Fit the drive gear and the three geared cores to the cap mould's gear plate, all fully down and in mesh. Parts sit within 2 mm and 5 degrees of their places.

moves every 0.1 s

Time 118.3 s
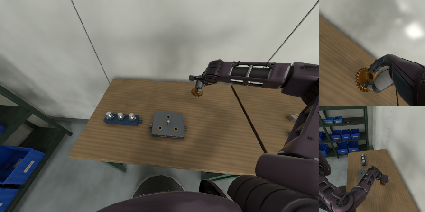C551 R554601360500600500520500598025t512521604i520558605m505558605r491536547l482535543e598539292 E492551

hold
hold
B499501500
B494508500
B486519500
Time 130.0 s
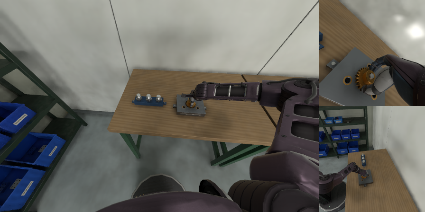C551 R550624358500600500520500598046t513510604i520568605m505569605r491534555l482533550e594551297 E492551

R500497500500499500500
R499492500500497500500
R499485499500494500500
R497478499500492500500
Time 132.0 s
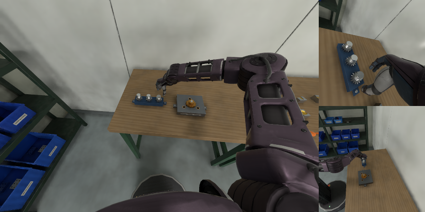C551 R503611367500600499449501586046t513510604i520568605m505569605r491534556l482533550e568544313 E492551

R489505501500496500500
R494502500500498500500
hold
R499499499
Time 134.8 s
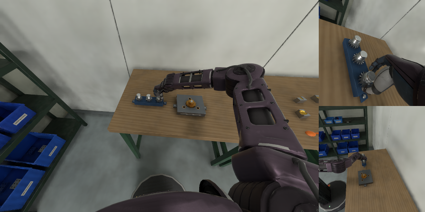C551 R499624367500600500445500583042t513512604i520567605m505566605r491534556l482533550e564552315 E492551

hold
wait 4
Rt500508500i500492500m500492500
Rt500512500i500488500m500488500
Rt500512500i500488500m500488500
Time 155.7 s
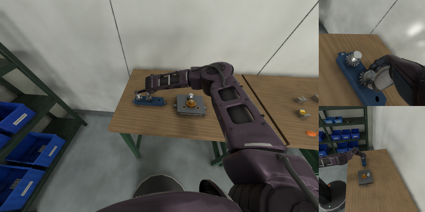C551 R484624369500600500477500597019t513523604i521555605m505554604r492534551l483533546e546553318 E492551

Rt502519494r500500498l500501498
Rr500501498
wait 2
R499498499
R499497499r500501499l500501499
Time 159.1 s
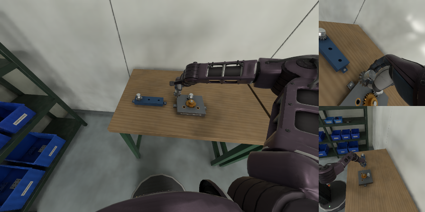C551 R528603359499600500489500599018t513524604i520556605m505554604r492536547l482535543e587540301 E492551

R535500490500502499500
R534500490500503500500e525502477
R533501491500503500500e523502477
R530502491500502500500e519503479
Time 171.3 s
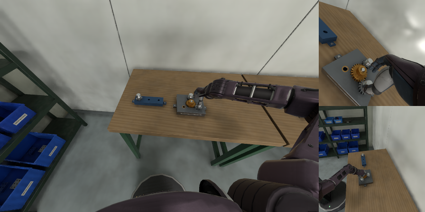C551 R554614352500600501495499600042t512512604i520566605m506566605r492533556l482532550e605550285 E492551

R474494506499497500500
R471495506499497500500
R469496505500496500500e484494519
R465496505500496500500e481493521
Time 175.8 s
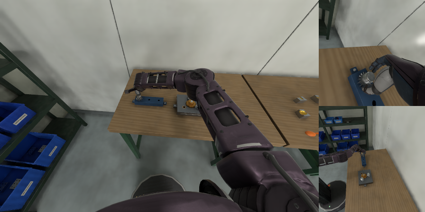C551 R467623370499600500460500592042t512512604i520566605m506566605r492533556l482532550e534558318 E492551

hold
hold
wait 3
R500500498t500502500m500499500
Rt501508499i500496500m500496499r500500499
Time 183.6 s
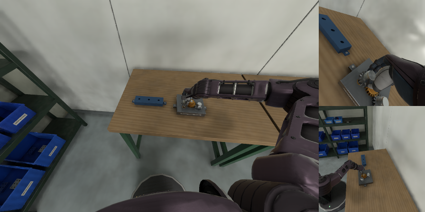C551 R539616353500600500485499599019t512524604i520556605m505555605r492536547l482535543e597550294 E492551

R499501499
R499501499
R499501499
R499502499
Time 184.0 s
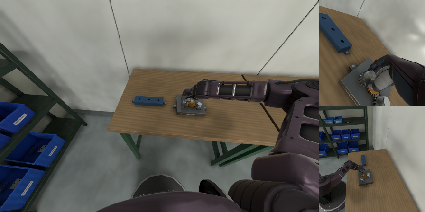C551 R539617353500600500485499599019t512524604i520556605m505555605r492536547l482535543e597550294 E492551

R499502499
R499502499
R499502499
R499503499t504526490i497485494
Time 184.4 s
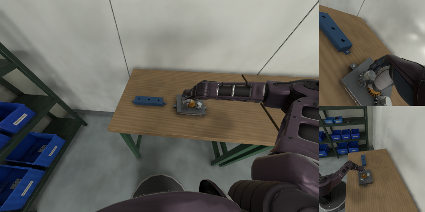C551 R539619353500600500485500599019t512524604i520556605m505555605r492536547l482535543e596551295 E492551

R499503499
R499503499
R500502499
R500503499
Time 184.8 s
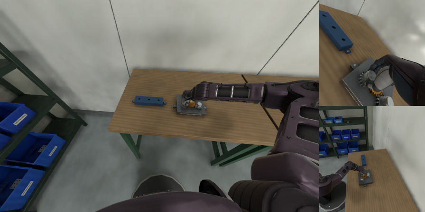C551 R539620353500600501485499599019t513524604i519556605m505555604r492536547l482535543e596552295 E492551

R500504500
R499499500
hold
R500499500
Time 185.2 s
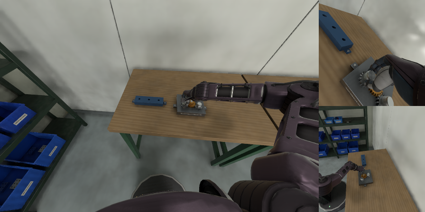C551 R539620353500600500485499599019t513523604i519556605m505554604r492536547l482535543e596552295 E492551

hold
hold
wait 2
R500499500500501500500
R499499500500503500500
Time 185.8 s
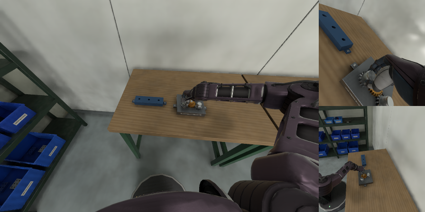C551 R539620353500600500485500599019t513523604i519556605m505554604r492536547l482535543e596552295 E492551

R499499499500506500500
R499499499500507500500
R499499499500507499500t502527489i499485495m500490496
R498499499501507499500
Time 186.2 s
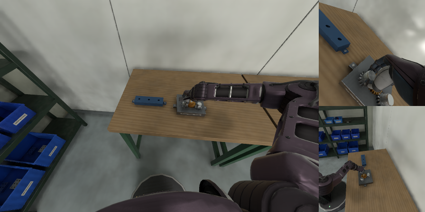C551 R539620353500600500494500600019t513523604i519556605m505554604r492536547l482535543e595552296 E492551

R498499499501506500500
R499499499500504500500
R499499500
R498499500500501500500
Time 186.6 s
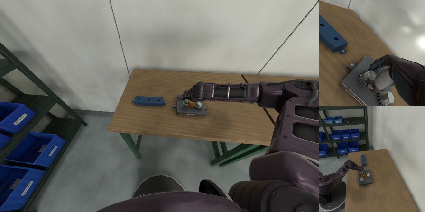C551 R539620353500600500500500600019t512524604i521555605m505555605r492536547l482535543e594552297 E492551

R498500499
R499501499
R499502499
R499503499
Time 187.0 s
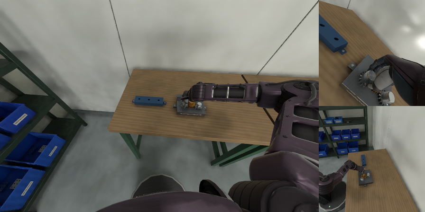C551 R539621353500600501501499600019t512524604i521555605m505555605r492536547l482535543e594553297 E492551

R499504499
R499504500
R499503499
R499502499
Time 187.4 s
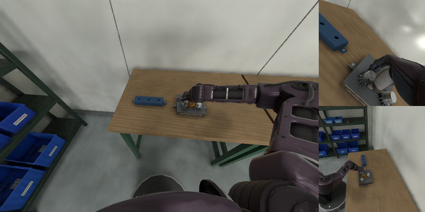C551 R539622353500600501501499600019t512524604i521555605m505555605r492536547l482535543e594554297 E492551

R499502499
R499502499
R498502499
R498502500
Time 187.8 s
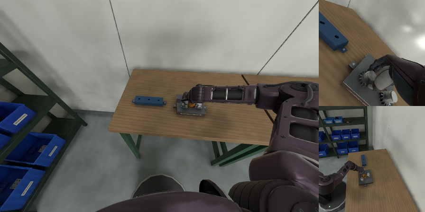C551 R539623353500600501501499600019t512524604i521555605m505555605r492536547l482535543e594554297 E492551

R499499499
hold
R499499500
hold
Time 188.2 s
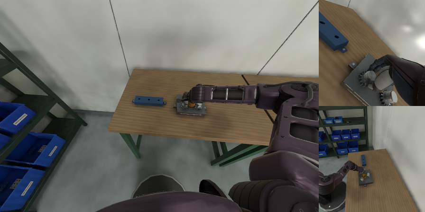C551 R539623353500600500501500600019t512524604i521555605m505555605r492536547l482535543e594554297 E492551

hold
Rt505526490i497485495
hold
hold
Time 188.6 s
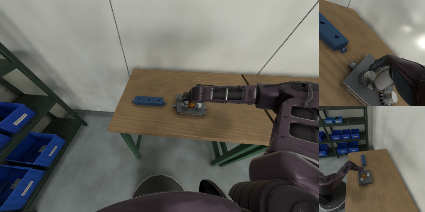C551 R539623353500600500501500600019t512524604i520555605m505555605r492536547l482535543e594554297 E492551

R498500499
R498501499
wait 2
R498502500
hold
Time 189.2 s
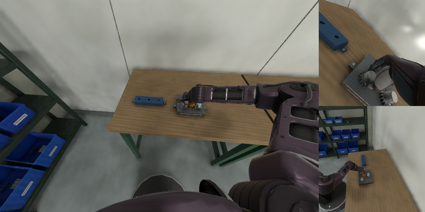C551 R539623353500600501501499600019t512523604i520555605m505555604r492536547l482535543e594554298 E492551

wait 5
R499499500
hold
hold
hold
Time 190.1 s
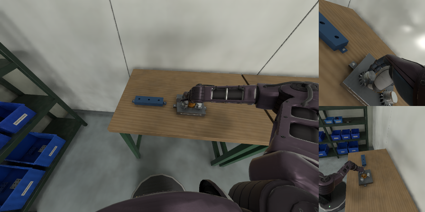C551 R539623353500600501501499600019t512523604i520555605m505555604r492536547l482535543e594554297 E492551

R499499499
hold
hold
hold
R499500500t504523491i498487495m500491496
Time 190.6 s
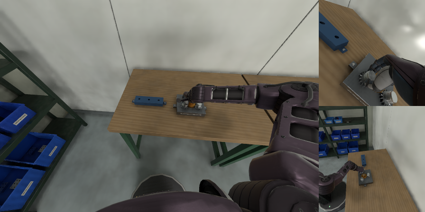C551 R539623353500600500501500600019t512524604i520555605m505555604r492536547l482535543e594554297 E492551

Rt502511497i499494498m500496499
Rt500499500i500501500m500501500
Rt500498500i500503500m500503500
Rt500496500i500505500m500505500
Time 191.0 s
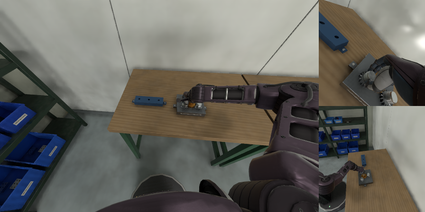C551 R539623353500600501501499600023t512521604i520557605m505556605r492536547l482535543e594554297 E492551

Rt500490500i500511500m500511500r500499502l500499502
Rt501489500i500508501m500509501r500499503l500498505
Rt501493500i500505500l500499504
Rt500498500r500499505
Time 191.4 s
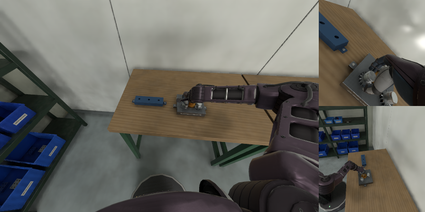C551 R539623353500600501501499600042t513511604i520566605m505566605r492535550l482533546e594554297 E492551

Rt500501500l500500501
Rr500499504l500500501
Rl500500501
Rr500500502l500500501
R499499499l501499502
hold
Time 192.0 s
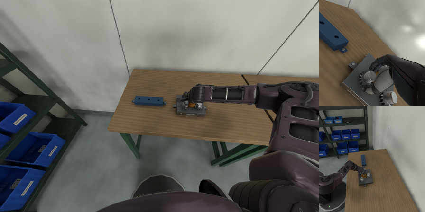C551 R539623353500600500501500600042t513512604i520566605m505566606r492534556l482533549e594554297 E492551

hold
R499500499l500500501
R499499498
R499496498
R499492499
R499488499
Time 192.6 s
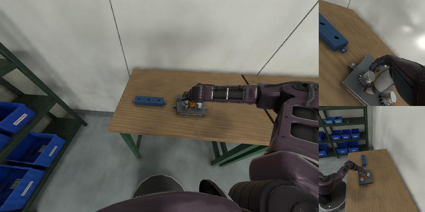C551 R539621353500600501501499600042t513512604i520566605m505566606r492534556l482532550e594554297 E492551

R499486499
R499485500
R499484500t500495500i500506500m500505499
R501482500
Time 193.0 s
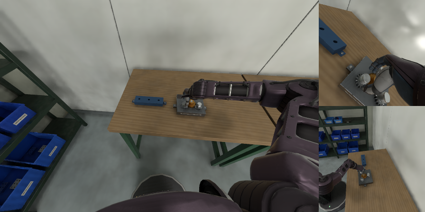C551 R539616353500600501501499600043t513511604i520567605m505567605r492534556l482532550e595551296 E492551

R504480499500499500500t500495500m500505500
R508480499t500495500i500504500m500505500
R511480499500499500500t500495500i500504500m500505500
R514481500500499500500t500495500i500505500m500505500
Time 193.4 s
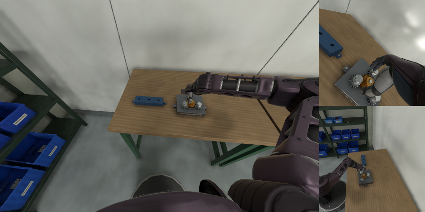C551 R542608353500600501500499600057t512505604i520574605m505574605r492534556l482532550e598548293 E492551

R517481501500499500500t500495500i500504500m500504500
R521483502500499500500t500495500i500505500m500505500
R524484502500498500500t500495500i500504500m500504500e512494483
R526487502t500495500i500505500m500505500
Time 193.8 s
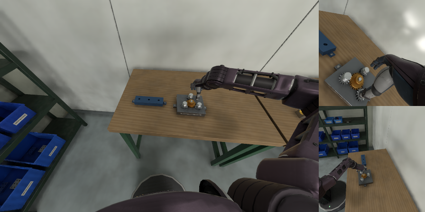C551 R550601354500600501498499600068t512499604i520580605m505580605r492534556l482532550e603546287 E492551

R526489502t500496500i500505500m500505500
R527491502500499500500t500496500m500505500
R526491501t500495499i500504500m500505500
R524494501500499499500i500503500m500504500
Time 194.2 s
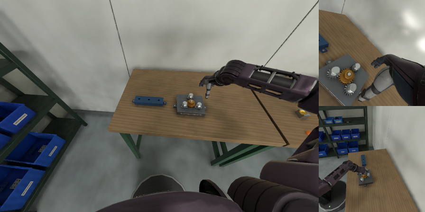C551 R561597355499600501496499600080t512493604i520586605m505586605r492534556l482532550e607546280 E492551

R521497501500499499500t500496499i500503499m500504500
R517498502500499500500
R514498501500499500500
R510499501i500503499
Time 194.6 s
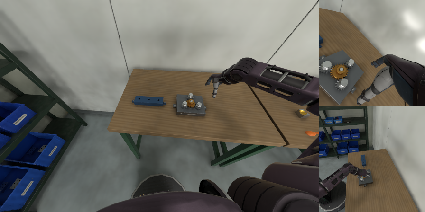C551 R569596355499600500495500600081t512489603i520586605m505590605r492534556l482532550e609547276 E492551

R506499501
hold
hold
R499500499
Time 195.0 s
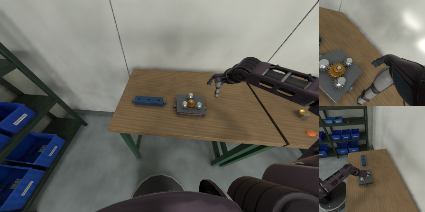C551 R571596356500600500494500600081t512489603i520588605m505590605r492534556l482532550e610547276 E492551

hold
hold
hold
hold
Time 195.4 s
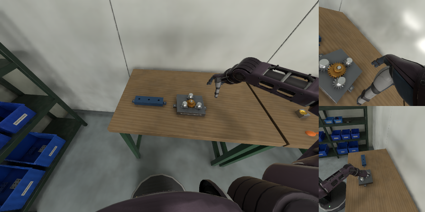C551 R571596356500600500494500600081t512489603i520588605m505590605r492534556l482532550e610548276 E492551

hold
hold
hold
hold
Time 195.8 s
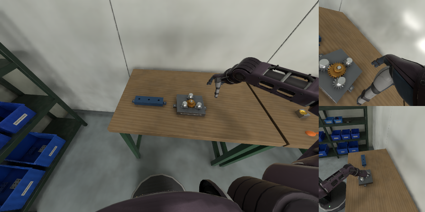C551 R571596356500600500494500600081t512489603i520588605m505590605r492534556l482532550e610548276 E492551

done
